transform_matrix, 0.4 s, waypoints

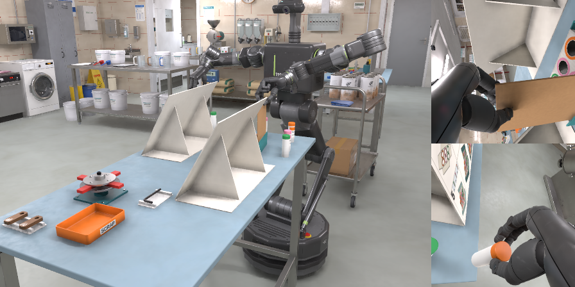R 387 -327 1042, 0 0 -100, 98 -18 0, 23, tips 15 28 124, 24 65 125, 6 66 126, -10 43 56, -22 42 51. L 502 147 1066, 77 17 -61, -30 95 -12, 0, tips 15 -40 124, 25 -51 126, 6 -53 125, -10 -43 56, -22 -41 51. Base. Camera 1825 1023 1380, -72 -62 -30, -65 76 -1
right matrix: 0.179 0.984 -0.001 0.387 0.984 -0.179 0.002 -0.327 0.001 -0.002 -1.000 1.042; gripper: 0.023; thumb: 0.015 0.028 0.124; index: 0.024 0.065 0.125; middle: 0.006 0.066 0.126; ring: -0.010 0.043 0.056; little: -0.022 0.042 0.051
left matrix: -0.559 -0.302 0.772 0.502 -0.275 0.946 0.171 0.147 -0.782 -0.117 -0.612 1.066; gripper: 0.000; thumb: 0.015 -0.040 0.124; index: 0.025 -0.051 0.126; middle: 0.006 -0.053 0.125; ring: -0.010 -0.043 0.056; little: -0.022 -0.041 0.051
base: 0.000 0.000 0.000

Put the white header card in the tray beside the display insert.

right matrix: 0.186 0.983 -0.003 0.387 0.983 -0.186 0.004 -0.327 0.004 -0.004 -1.000 1.042; gripper: 0.009; thumb: 0.016 0.045 0.119; index: 0.023 0.058 0.123; middle: 0.007 0.057 0.121; ring: -0.010 0.042 0.057
left matrix: -0.558 -0.303 0.773 0.499 -0.276 0.946 0.171 0.153 -0.783 -0.118 -0.611 1.060; thumb: 0.018 -0.063 0.114; index: 0.021 -0.039 0.121; middle: 0.005 -0.043 0.120; little: -0.021 -0.041 0.052
